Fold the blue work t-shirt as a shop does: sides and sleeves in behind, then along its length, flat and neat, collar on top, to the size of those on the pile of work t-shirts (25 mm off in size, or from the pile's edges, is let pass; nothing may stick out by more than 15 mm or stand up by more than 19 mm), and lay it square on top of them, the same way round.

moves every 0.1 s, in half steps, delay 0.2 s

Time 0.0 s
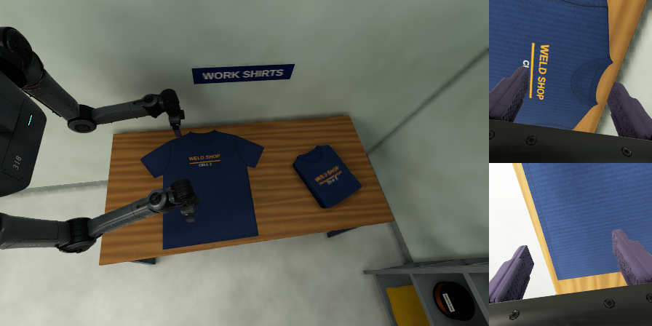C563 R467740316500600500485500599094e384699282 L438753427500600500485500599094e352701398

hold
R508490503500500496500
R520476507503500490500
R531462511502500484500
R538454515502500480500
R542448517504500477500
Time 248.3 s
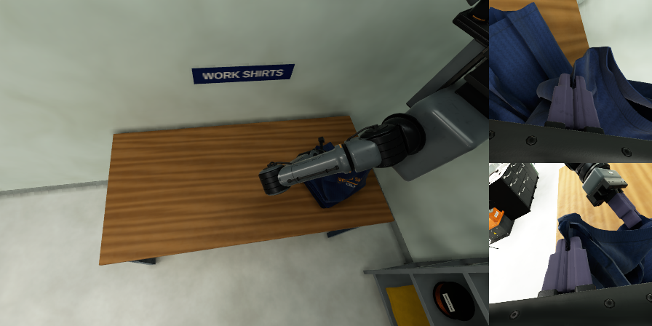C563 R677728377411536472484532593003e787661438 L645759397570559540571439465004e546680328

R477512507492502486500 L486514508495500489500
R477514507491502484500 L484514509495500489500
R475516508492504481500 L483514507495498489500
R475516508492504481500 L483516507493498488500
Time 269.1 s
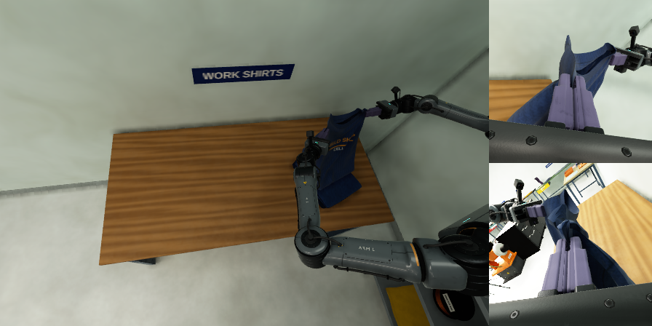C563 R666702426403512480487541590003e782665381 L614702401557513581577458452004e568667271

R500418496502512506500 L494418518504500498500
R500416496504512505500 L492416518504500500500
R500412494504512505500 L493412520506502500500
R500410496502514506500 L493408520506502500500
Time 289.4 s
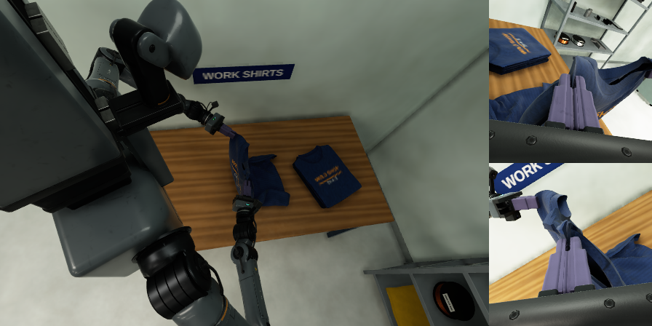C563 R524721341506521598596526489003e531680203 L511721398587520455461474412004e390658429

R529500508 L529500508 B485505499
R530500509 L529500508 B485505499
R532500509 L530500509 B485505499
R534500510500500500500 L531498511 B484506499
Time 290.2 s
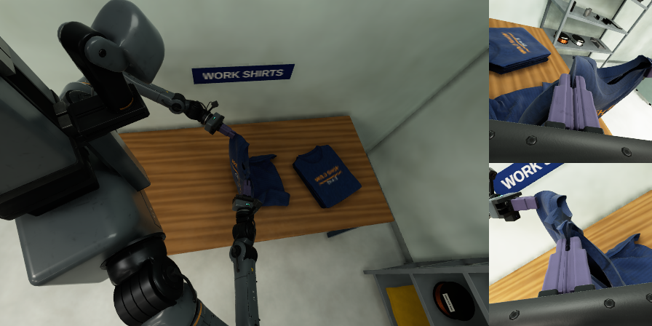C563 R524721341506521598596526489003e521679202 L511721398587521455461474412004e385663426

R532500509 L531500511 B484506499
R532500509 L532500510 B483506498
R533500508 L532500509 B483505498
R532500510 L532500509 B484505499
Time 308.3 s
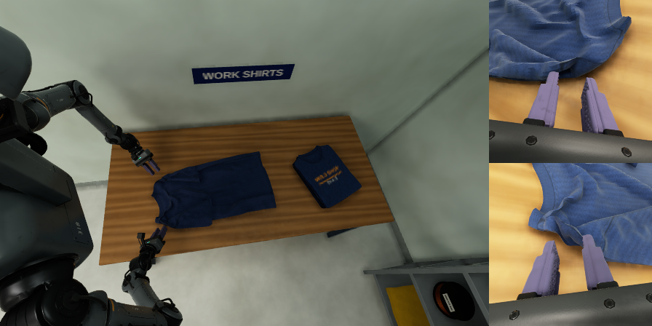C563 R424798304514563576588457520030e461704218 L404798383559563450420543459029e349676411

R501472491492524516500 L495470515498476516500
R501470491492526516503 L497470514497476519500
R501470493492526516500 L497470514497476519500
R500468496492526516500 L497468514497474519500
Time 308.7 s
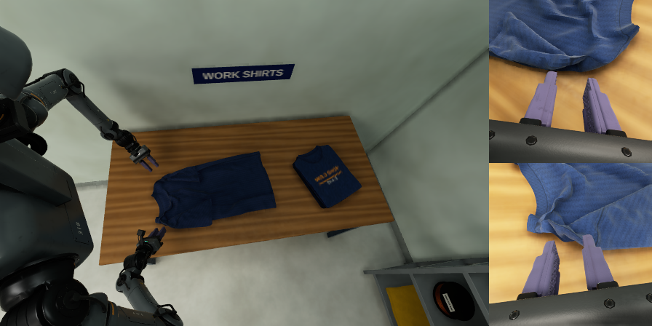C563 R425792302519570569594468506034e461703214 L403792386559569459423533445033e344667415

R501468493491528515500 L496468512497474519500
R501470491491528515506 L496468510499476518505
R500470494492526516500 L497468510499476518500
R500468496492526516509 L497470510497476519508
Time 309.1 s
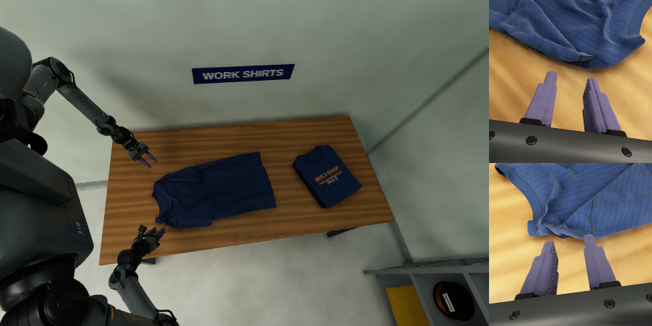C563 R425785301524577559597479488033e460703211 L402785389556577468432520430033e339658418

R500470496491524515500 L499470509497476519500
R498472496491524515511 L496470506499476518511
R500472496491524515500 L498472505498478516500
R500472496493522514503 L497474503497480514503
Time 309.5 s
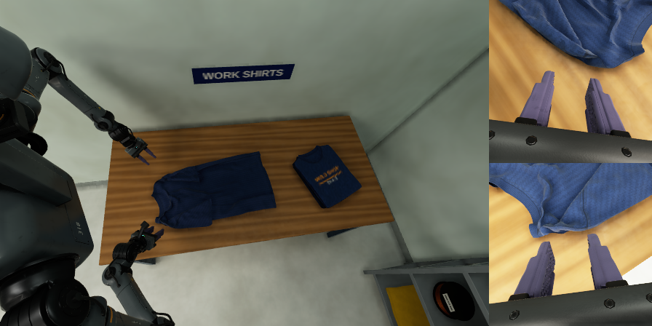C563 R425778299525583549595489471045e458703210 L402778391549584477444510418044e334651419

R499476498494520511500e507500512 L500476504497480514500
R499478498494518511500e518498523 L497478503497482514500
R500480500495516509500e517500521 L499480503498486512500
R499484498495514509500e511500517 L498482501499488509500
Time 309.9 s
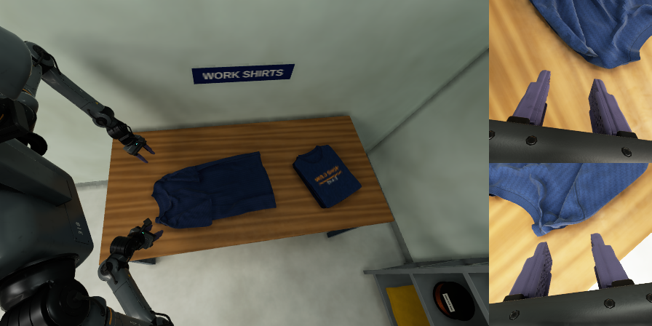C563 R424772299523588540590497456048e460703212 L401772392543589482457503410047e332647419

R497492497496508506500 L498490501500492506500
R500496500499502503505 L500496500501498502505
R500500500500500500500 L500500500500500500500
hold
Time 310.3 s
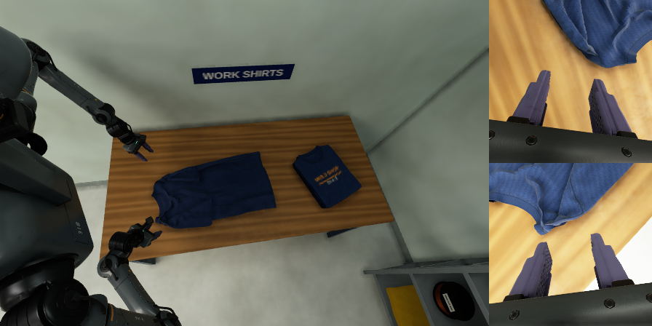C563 R424769298522591536586500448048e461703213 L401769392539591485464500407047e331646419

R500500500
R500500500500500500497 L500500500500500500505
R500500500
hold
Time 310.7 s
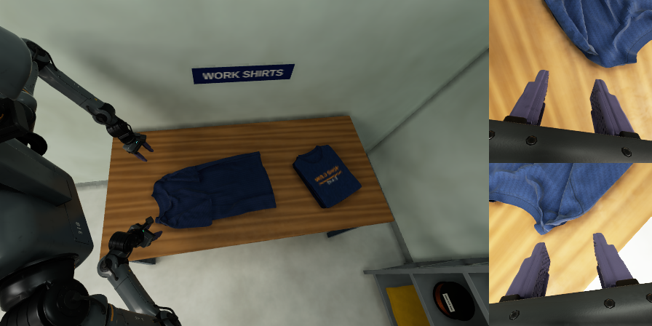C563 R424769298522591536586500448053e461703214 L401769392539591485464500407052e331646419

hold
R511500500502514504500 L503496501494486502500
R519500499503530507500 L505492502491472504500
R520500496502534510500 L506492504490468506500
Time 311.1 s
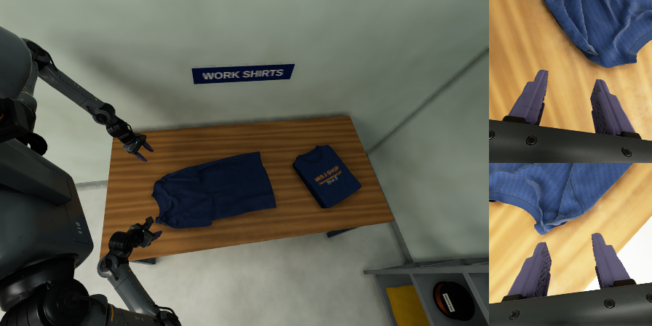C563 R425769298522591535583501445050e461703213 L401769392539591485468499405052e330645419

R519500499502534510503 L503492503490468506504
R521502498504534509500 L505490502489468505500
R519502499504534509504 L505490502491470504500
R520500496502534510500 L506490504491470504500
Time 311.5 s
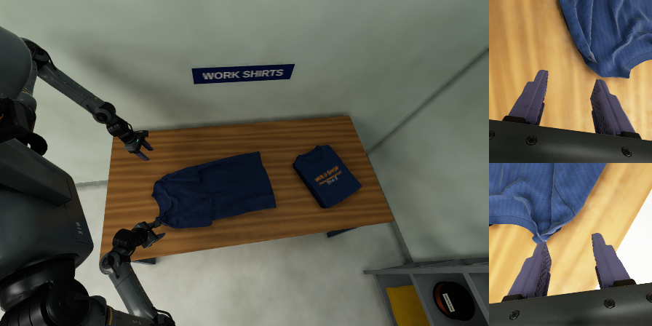C563 R430769298524592531566508425050e457704210 L402767393538591487492490401052e330645419

R519500499504534509506 L506490504489468505500
R519500499504534509500 L507492501490468506500
R519500499502534510500 L507492501490468506500
R519500499504534509500 L507490501489468505500
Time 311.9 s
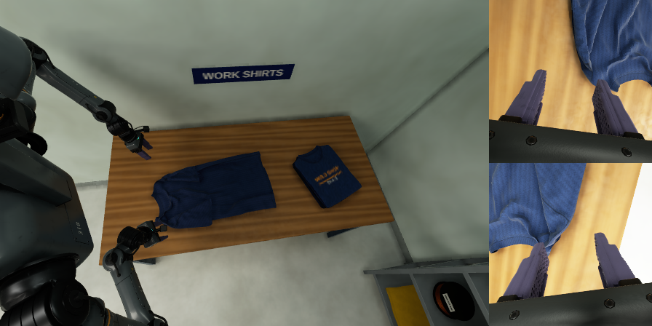C563 R434770297525593527543514411056e453704208 L403765394538592490517482403056e329644419

R517500499504534509500 L506490504489468505505
R517502499502534510500 L508492503492470506500
R519502499502534510503 L510492503492470506503
R519500499504534509500 L509490501489468505500
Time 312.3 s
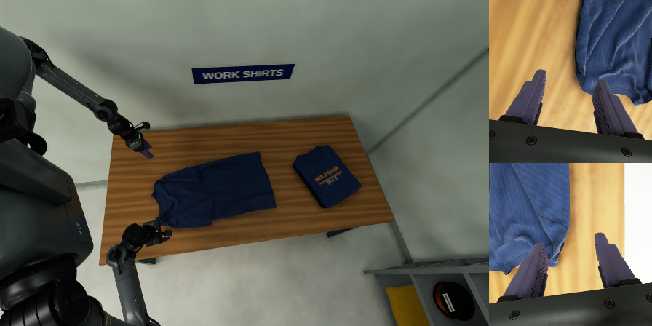C563 R438770297524595522517518403056e447706206 L405763394536593492540476412056e330644419

R517500499504534509504 L507490501489468505504
R516500502504532509500 L508492503490468506500
R518500501504532509505e460508503 L507492501490468506500
R517502499502534510500e462510507 L509492501491470504500
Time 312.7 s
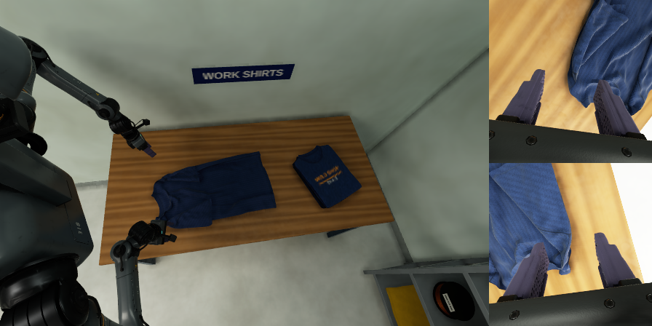C563 R442770297522596519490521403060e439707204 L407761395535594493561472426059e330644419

R515502500504534509500e468506511 L507492501493470503503e509496505
R518500501504534505500e479506513 L510490503493470503500
R518498501504536505503e490506517 L513490501493472503500
R517496504504536505500 L511492500493472503500
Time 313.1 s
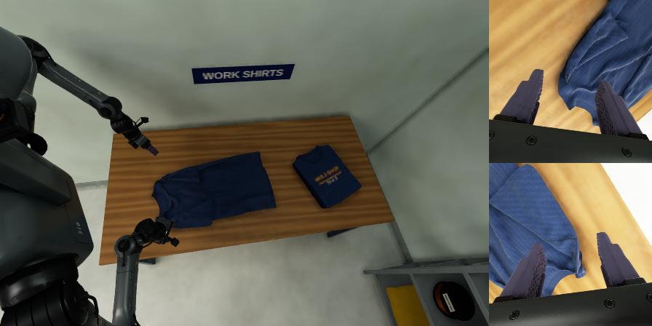C563 R445770297521597516464522409061e432709206 L409759395534594495577469445062e332643420

R518496501504534505500 L512490502494472502500
R518496501505534502500 L512490502494472502500
R515496500506534504500 L512490502494472502504
R518494501504536505500 L513490501494470502500
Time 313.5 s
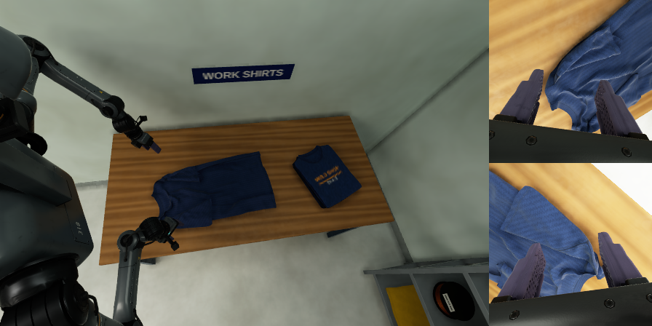C563 R449769298521597514440524423064e432710210 L411757395533594497588468464062e333643420

R516494502504536505503e537502515 L513492501493470503505
R519492503505534502500e539498510 L515490500493472503500
R515492500504534505504e533496508 L515490500494472502500
R516492502504536505500e532496509 L513492501494472502500
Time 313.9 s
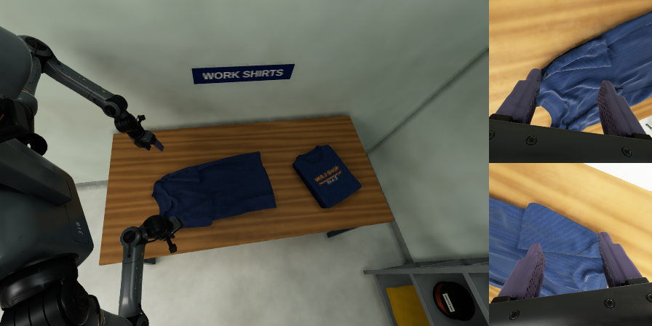C563 R453767298522597512421524443064e437711212 L414755396531595499594469487067e335644421

R516490502506534504506e529496508 L515492500493472503500
R516490502506534504500e524496505 L514490498493472503500
R516490502504536505500e521496504 L513492499494472502503
R516492502504536505500e517496504 L513492501494470502500
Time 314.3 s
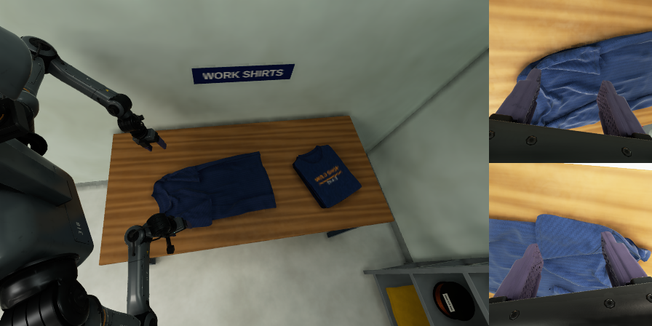C563 R456765299521597510408523468070e443710214 L417753396529596501595471509067e338645421

R516492502504534505500e512498504 L515492500494470502504
R515490500504534505500e510498503 L514492498494472502500
R518490501506534504506e508498503 L513494499493472503505
R519492503506534504500e507500506 L513494499493472503500
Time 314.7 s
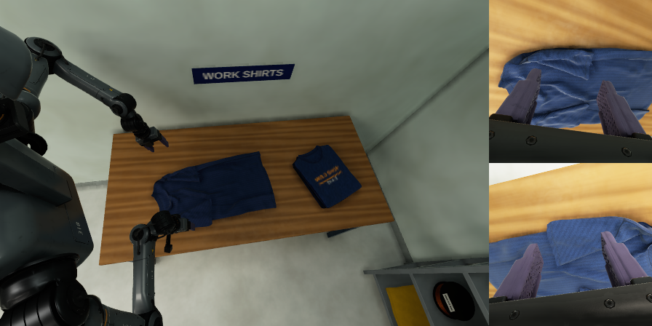C563 R460763299520598507402520494070e446709215 L420751396527596503591473531071e342646422

R517492504506534504504e507500506 L513494499494470500500
R519490503505534502500e509498505 L515494500493470499500
R516492502505532502500 L513496499491472499500
R517494504507530501500 L513494499491470499504
